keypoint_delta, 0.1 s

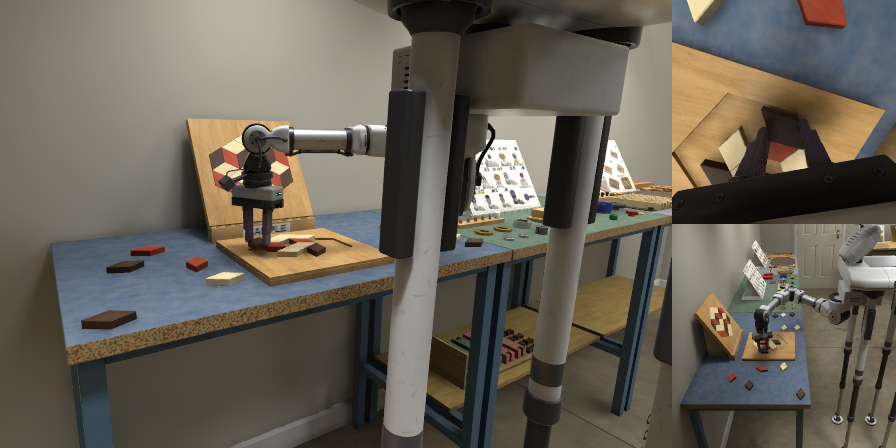R -173 253 981, -1 100 0, -90 0 44, 37. Base. Camera 300, 1 21 98, 100 -2 0

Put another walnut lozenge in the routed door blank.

R499508501492501504510501495 B500500500
